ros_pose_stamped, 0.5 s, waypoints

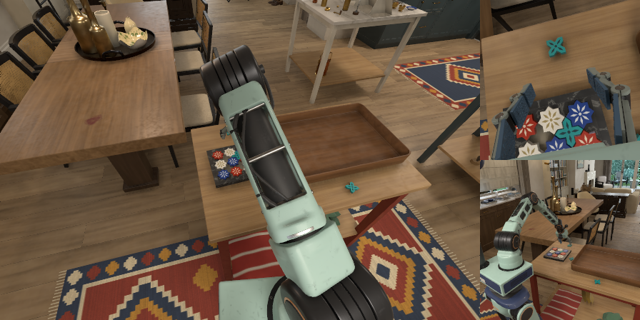R 728 98 85, 51 10 -85, 21 -98 1, 90. Base. Camera -3 129 762, 64 -5 -76, -8 -100 0
pose: {position: {x: 0.7275, y: 0.0975, z: 0.0846}, orientation: {x: -0.957, y: -0.104, z: -0.268, w: 0.024}}
gripper: {position: 0.0898}
base: {forward: 0.0000, left: 0.0000, turn_left: 0.000}

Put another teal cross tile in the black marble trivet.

pose: {position: {x: 0.8099, y: 0.1095, z: 0.0441}, orientation: {x: -0.956, y: -0.104, z: -0.273, w: 0.021}}
base: {forward: 0.0000, left: 0.0001, turn_left: 0.000}
